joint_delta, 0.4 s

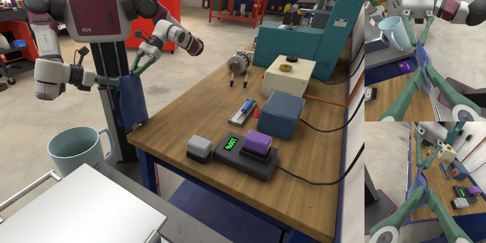R joints 37 -3 75 -110 110 -86, 389 59 1110, -39 81 -44, 86 49 15, 3. L joints 0 50 140 -107 69 -6, 322 134 1114, 44 -65 -61, -78 -62 9, 3. Torso joints 875. Camera 1132 157 1453, -79 16 -59, 20 98 0

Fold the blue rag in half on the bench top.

R532496444429517451503 L442433477433489429497
